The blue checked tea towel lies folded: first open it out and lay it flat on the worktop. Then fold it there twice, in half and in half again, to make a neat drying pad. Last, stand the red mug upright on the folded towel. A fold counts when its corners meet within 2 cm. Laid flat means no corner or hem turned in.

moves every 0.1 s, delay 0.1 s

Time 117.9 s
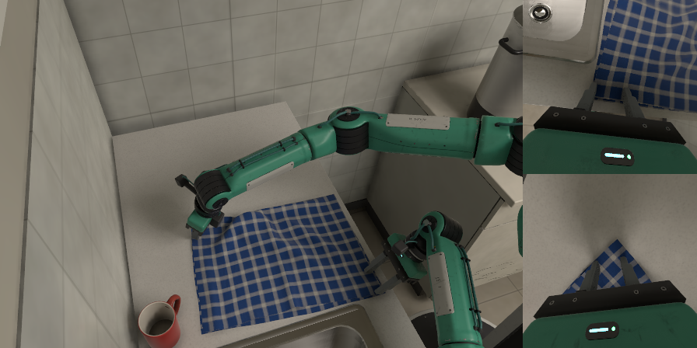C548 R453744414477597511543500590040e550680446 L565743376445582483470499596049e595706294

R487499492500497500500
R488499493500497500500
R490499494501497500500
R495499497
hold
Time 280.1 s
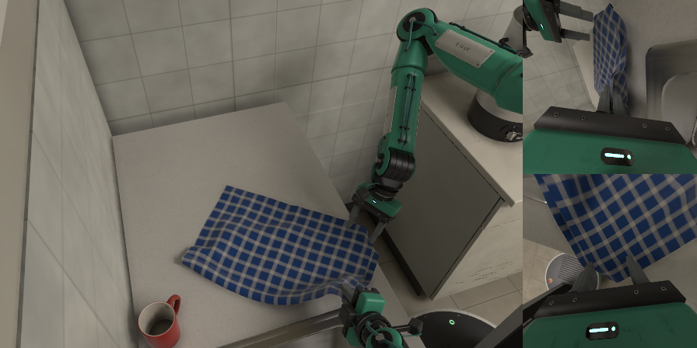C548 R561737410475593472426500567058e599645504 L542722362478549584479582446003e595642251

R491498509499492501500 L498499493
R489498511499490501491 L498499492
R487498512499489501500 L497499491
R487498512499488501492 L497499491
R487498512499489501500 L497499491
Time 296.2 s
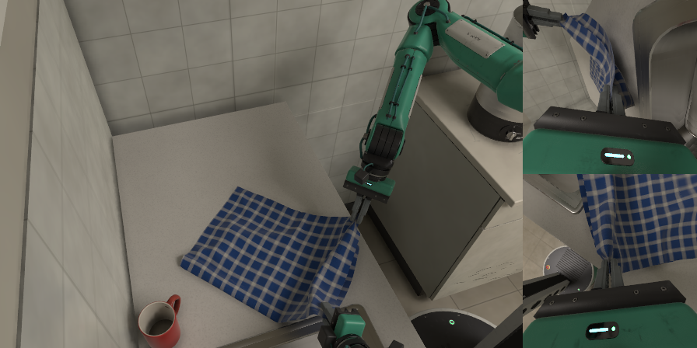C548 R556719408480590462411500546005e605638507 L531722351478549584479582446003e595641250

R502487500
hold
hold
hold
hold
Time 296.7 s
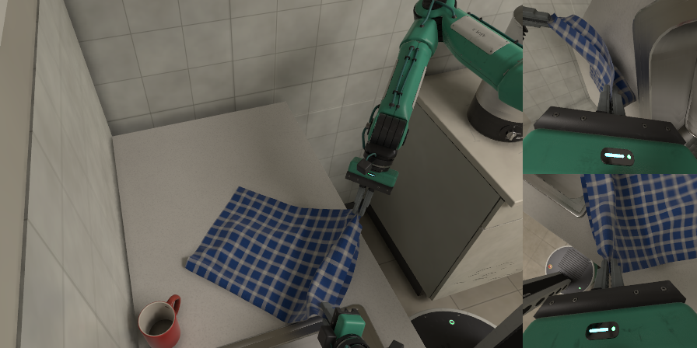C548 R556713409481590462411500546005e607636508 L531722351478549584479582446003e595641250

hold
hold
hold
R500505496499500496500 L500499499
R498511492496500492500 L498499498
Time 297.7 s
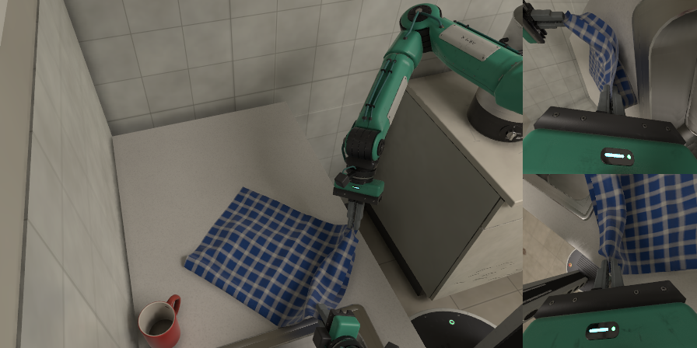C548 R553725402503587451414528544005e595644502 L527722350478549584479582446003e595641252

R494523492496500493500e482513488 L494498497
R494522497499500500500 L495498497
R493520501503500506500 L496499497
R494518503506500511500 L497499497
R494515503507500514500
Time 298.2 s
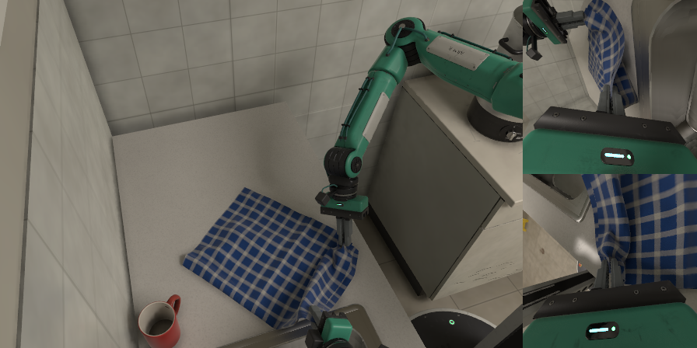C548 R549737400507586449416532543005e590649498 L524722349478549584479582446003e594641253

R495512503508500516500 L500499499
R496509503508500516500
R497506501507500514500
R497504501505501511500
R498502501503501506500
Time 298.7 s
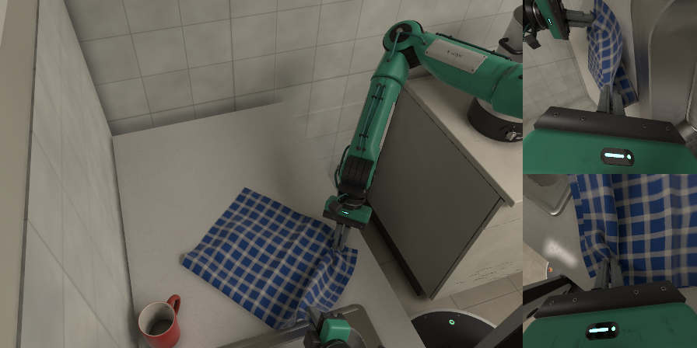C548 R547742401484590460411504545005e590650498 L524722349478549584479582446003e594641253

R500502501
hold
R501502500501500500500
hold
hold
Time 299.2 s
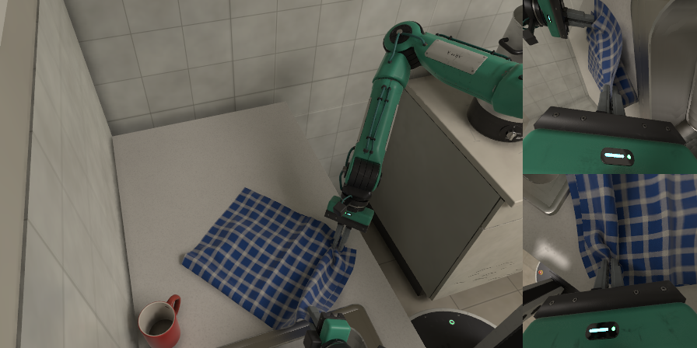C548 R546742401481590462411500546006e590651498 L523722349478549584479582446003e594641253

R503503500504500505508
R505503498506500510518
R506502497504500508500
R506500497501500503511
R507501497500500499500
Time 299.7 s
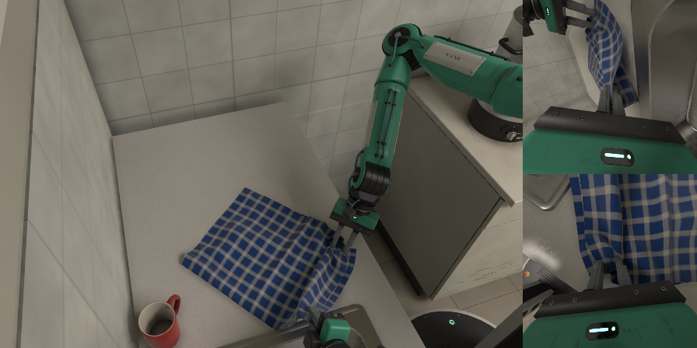C548 R548743401472590466411489545033e590652498 L523722349478549584479582446003e594641253

R507502496499500497510
R507501496499500497500
R507501497499500498510
R508501497500500498500
R507501497500500498500
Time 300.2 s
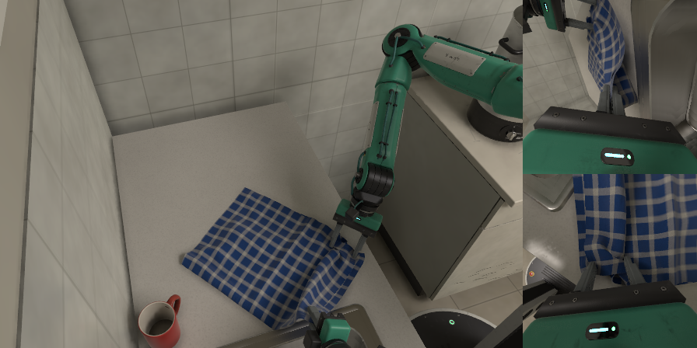C548 R550743400475590465411493546054e590652498 L523722349478549584479582446003e594641253

hold
R503501499
hold
hold
hold
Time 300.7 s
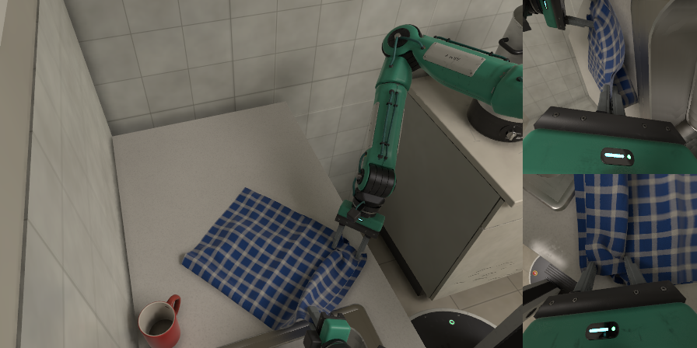C548 R552743399476590465411494546054e590653498 L523722349478549584479582446003e594641253

hold
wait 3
R502494499499500498500
R503488499498500496490
R509487496498500496490
R517491494499500497474
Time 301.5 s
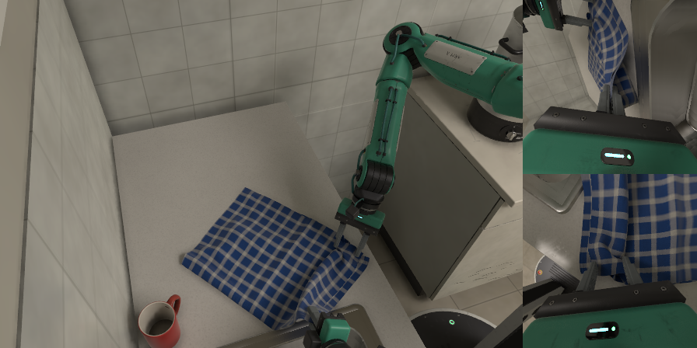C548 R552740399479590463411498546044e590651498 L523722349478549584479582446003e594641253

R519494493
R516497495
R510499497
hold
R501499499
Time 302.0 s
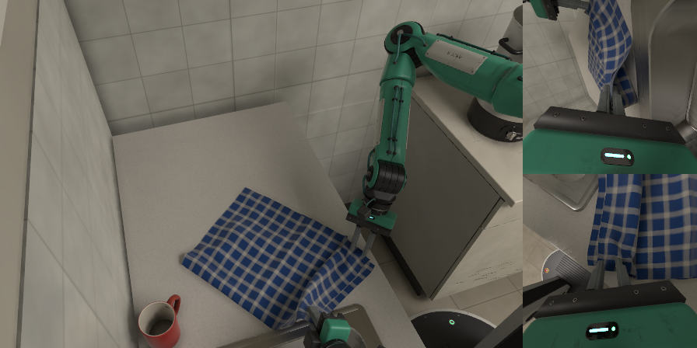C548 R559738397481591462411500546022e591651499 L523722349478549584479582446003e594641253

hold
hold
hold
R504500496500504501500
R506501493501508502504
R509502489502512502500e488512489
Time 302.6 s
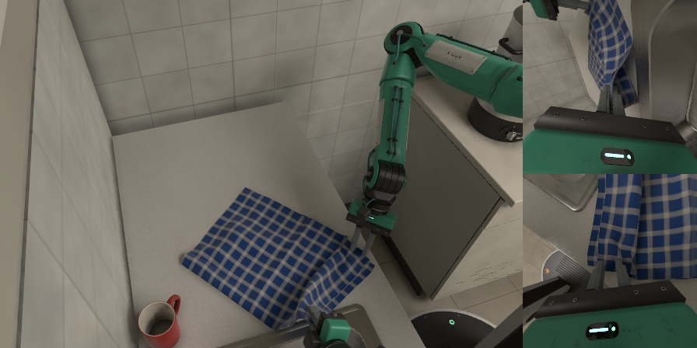C548 R559739396480591463412500548022e591652499 L523722349478549584479582446003e594641253

R510503486502515502505
R511504485502516503500
R510504486502515503500
R507505491501510502500
R504506496
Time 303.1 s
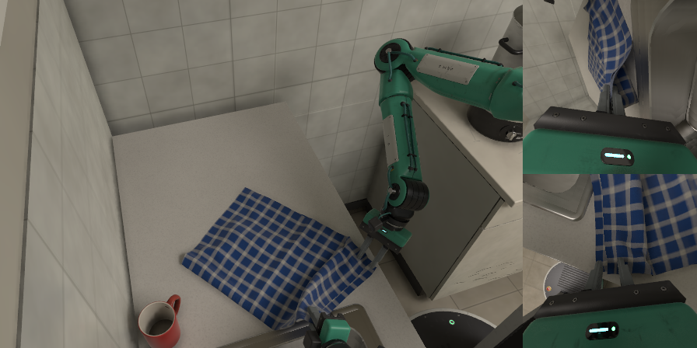C548 R564741389467591473428494569028e584662491 L523722349478549584479582446003e594641253

R502506499500501500500
R501504500
R501502500
hold
hold
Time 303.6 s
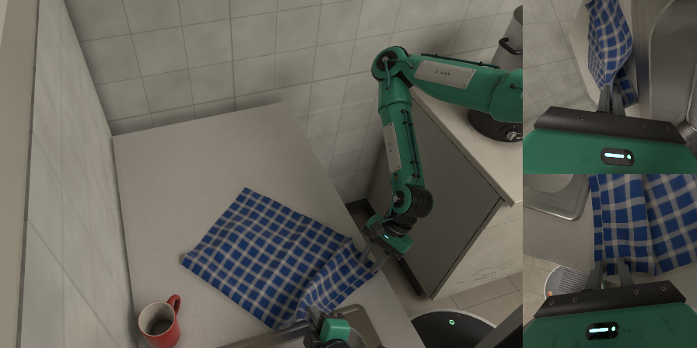C548 R564743389466590474430494571028e584664490 L523722349478549584479582446003e594641253

R501495499
R502491499500500500503
R505491494500502500500
R508495490500504500500
R507501491
R503505496
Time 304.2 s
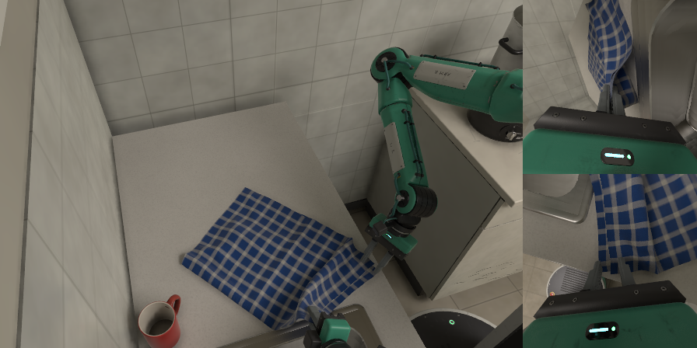C548 R566741387466591475431494573031e583665489 L523722349478549584479582446003e594641253

R501505499
hold
hold
hold
R502500499
R502501499
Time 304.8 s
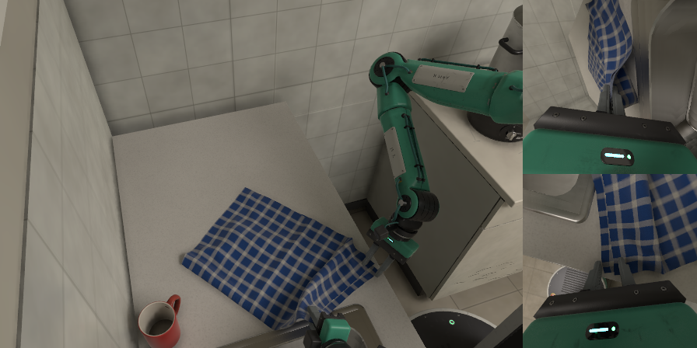C548 R566743386466591475432494573031e583667488 L523722349478549584479582446003e594641253

R502502499
R501502499500500500497
R502501499
R503500498500500501490
R503500497501500501490
